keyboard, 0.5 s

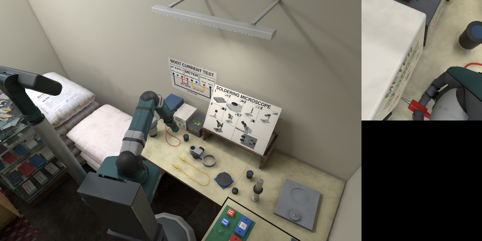R -185 1304 1192, -31 67 68, 52 72 -47, 2, tips 19 34 107, 19 56 109, 7 46 62. Base. Camera 2156, -7 72 69, 100 9 0

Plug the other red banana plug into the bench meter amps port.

> w2 x2
